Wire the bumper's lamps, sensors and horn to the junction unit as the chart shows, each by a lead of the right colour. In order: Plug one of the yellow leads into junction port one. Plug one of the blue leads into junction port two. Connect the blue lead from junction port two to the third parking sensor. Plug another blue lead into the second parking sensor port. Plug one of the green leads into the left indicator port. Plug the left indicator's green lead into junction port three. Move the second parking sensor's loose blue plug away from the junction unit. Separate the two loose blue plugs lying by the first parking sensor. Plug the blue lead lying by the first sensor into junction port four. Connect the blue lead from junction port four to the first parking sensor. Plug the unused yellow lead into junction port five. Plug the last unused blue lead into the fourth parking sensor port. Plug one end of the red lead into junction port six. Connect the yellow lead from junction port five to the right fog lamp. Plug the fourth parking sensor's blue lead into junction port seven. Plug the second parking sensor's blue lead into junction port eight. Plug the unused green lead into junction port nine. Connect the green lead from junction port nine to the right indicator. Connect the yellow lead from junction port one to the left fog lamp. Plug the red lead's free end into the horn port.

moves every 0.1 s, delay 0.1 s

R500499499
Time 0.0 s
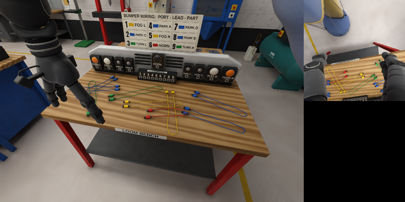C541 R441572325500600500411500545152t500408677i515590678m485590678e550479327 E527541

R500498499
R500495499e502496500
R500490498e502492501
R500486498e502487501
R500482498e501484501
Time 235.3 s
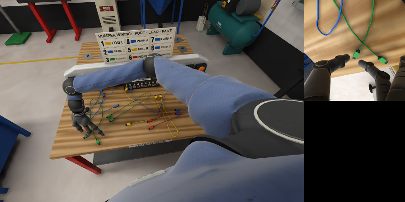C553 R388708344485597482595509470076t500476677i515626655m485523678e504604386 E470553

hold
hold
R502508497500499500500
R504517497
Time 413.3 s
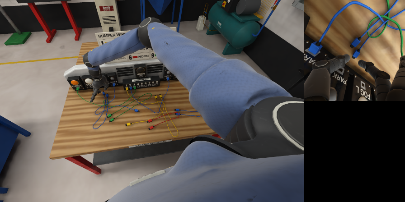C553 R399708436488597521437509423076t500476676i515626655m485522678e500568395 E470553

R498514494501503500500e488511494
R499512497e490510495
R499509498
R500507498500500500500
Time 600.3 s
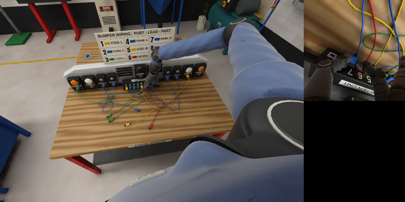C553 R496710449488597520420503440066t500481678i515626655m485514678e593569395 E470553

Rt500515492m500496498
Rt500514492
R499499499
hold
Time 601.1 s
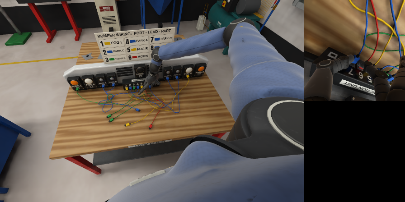C553 R496710449488597520420502440062t500488674i515626655m485519679e593569395 E470553

R507499487500497499500
R510500491501494498500t500490507
R512502494502492498500t500489507m500484494
R513504496502490498500t500488507m500481493
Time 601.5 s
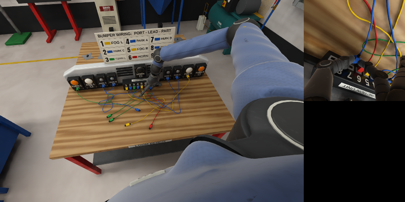C553 R499710445488597520422504437062t500488674i515626655m485520680e597568394 E470553

R513504497501489498500t500491504m500482493
R512503497501490498500t500500501m500488495
R510504497502492498500t500511495m500497499e503498499
R508505497502494498500
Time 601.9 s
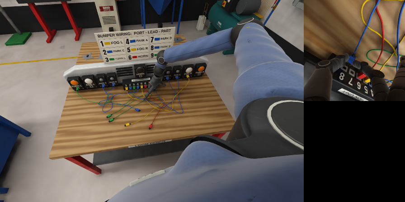C553 R505712445488597520433507426070t500472682i515626655m485504674e601568392 E470553

R504506498
R502507498500499500500
hold
Rt500505498m500511503
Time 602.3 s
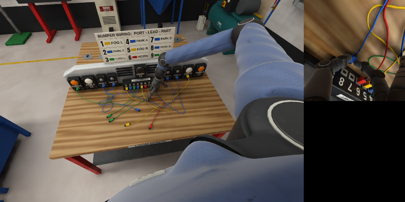C553 R507715444488597521437509423063t500481677i515626655m485509676e601568392 E470553

Rt500507498m500516505
R500503498t500509497m500520506
Rt500507498m500517505
Rt500504499m500506502
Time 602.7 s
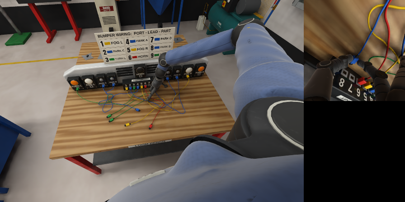C553 R507715444488597521438509422065t500486676i515626655m485522680e601568392 E470553

Rt500491499m500511499
Rt500487499m500509497
Rt500487499
Rt500493501m500500497
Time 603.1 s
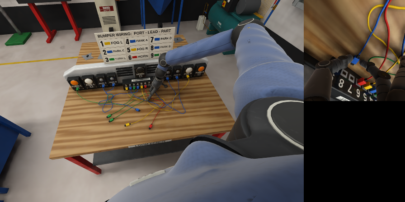C553 R507716444488597521437509422073t500482674i515626655m485529679e601568392 E470553

Rt500500501m500491497
Rm500488499
Rt500502501m500493501
Rt500500501m500498502
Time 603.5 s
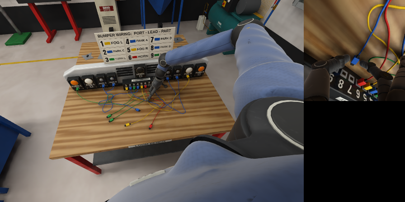C553 R507716444488597521437509423076t500477675i515626655m485524676e601568392 E470553

Rt500499501
hold
hold
R500498497500497500500
R500498496500494500500
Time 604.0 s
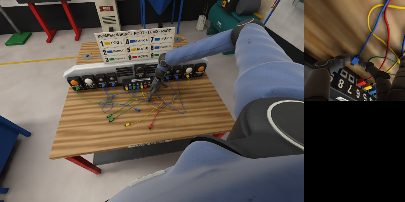C553 R507716444488597521438509422075t500476676i515626655m485523678e601568392 E470553

R500498495500493500500
R500498496501493500500
R500499496501494500500
R500500496500495500500
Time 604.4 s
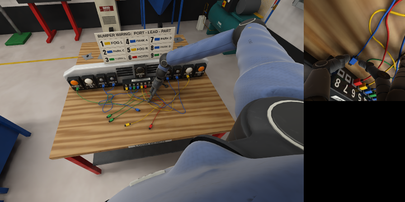C553 R507716443486597520446510416075t500476676i515626655m485523678e602568392 E470553

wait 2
Rm500500501
hold
Rt500508500m500498501
Rm500492501
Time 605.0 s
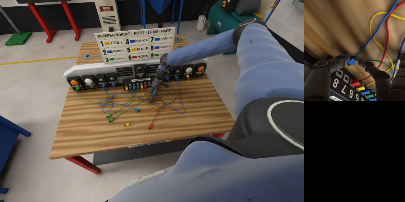C553 R507716442485597519449509415075t500477676i515626655m485522678e603568391 E470553

hold
Rt500502500m500492501
Rt500502500m500491500
R500500499t500504500m500489498
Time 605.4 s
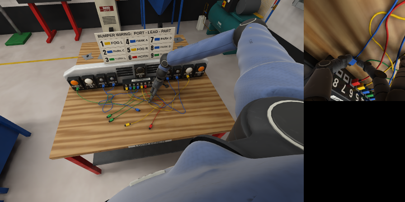C553 R507716442485597519449509415067t500482677i515626655m485517680e603568392 E470553

Rt500506499m500488495
Rt500508498m500491496
Rt500510496m500495496
Rt500511495m500496497
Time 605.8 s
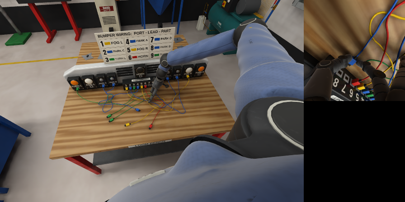C553 R507716442485597520449509415066t500483678i515626655m485515680e603568392 E470553

Rt500511495m500497497
Rt500510495m500494496
Rt500508496m500491496
Rt500505497m500487495
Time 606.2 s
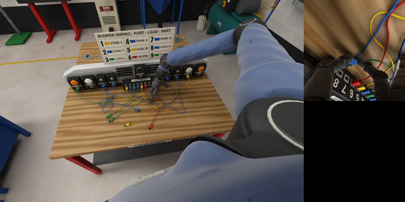C553 R507716442485597519449509415063t500487675i515626655m485519678e603568391 E470553

hold
R499496499
R500488499
R500479499
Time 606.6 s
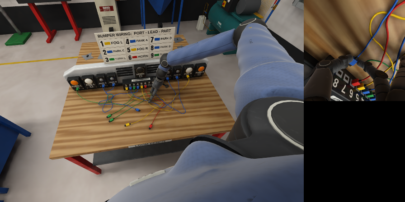C553 R507715442485597519449509415064t500485675i515626655m485518678e603568391 E470553

R500474498
R499476498e503490500
R499485499e500493501
hold
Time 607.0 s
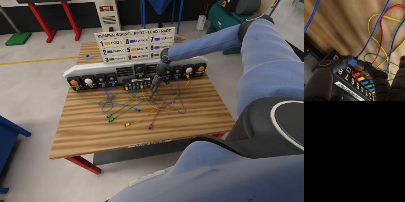C553 R507706442485597520449509415064t500485675i515626655m485518678e606563391 E470553

hold
R500499499
hold
hold
R498500498500503500500
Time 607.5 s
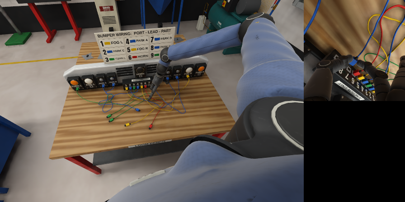C553 R507706442485597519449509415064t500485675i515626655m485518678e606563391 E470553

R495502497500509500500
R492505496499513500500
R492506496499515500500
R493506496499514500500
